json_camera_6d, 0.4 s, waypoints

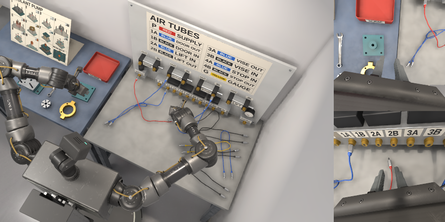R 77 -14 1839, 7 -21 98, 98 18 -4, 28. L -442 -109 1694, 15 16 98, 82 53 -22, 28. Base. Camera 1692, 5 -44 -90
{"right": {"position": [0.077, -0.014, 1.839], "rotation": [0.165, -0.962, -0.218, 0.984, 0.177, -0.037], "gripper": 0.028}, "left": {"position": [-0.442, -0.109, 1.694], "rotation": [0.553, -0.831, 0.049, 0.819, 0.532, -0.216], "gripper": 0.028}, "base": [0.000, 0.000, 0.000]}

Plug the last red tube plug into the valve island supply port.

{"right": {"position": [0.084, -0.030, 1.888], "rotation": [0.159, -0.963, -0.217, 0.985, 0.170, -0.033], "gripper": 0.028}, "left": {"position": [-0.442, -0.109, 1.694], "rotation": [0.553, -0.831, 0.050, 0.819, 0.532, -0.217], "gripper": 0.028}, "base": [0.000, 0.000, 0.000]}
